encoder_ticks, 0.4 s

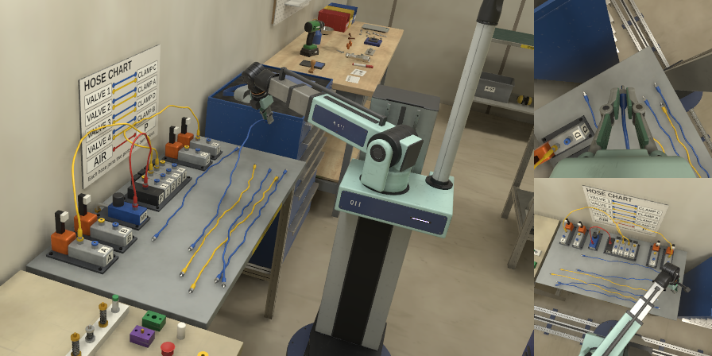R joints 115 95 75 79 -29 -95 -90, -304 -508 195, -43 21 -88, 45 89 -1, 11. Torso joints 706. Base. Camera 1712 33 1020, -86 -22 -46, -30 94 12
3352,3124,75,79,1718,970,1023,11,706,0,0,2048

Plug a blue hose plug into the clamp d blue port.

3394,3191,103,106,1927,874,1181,0,706,0,0,2048
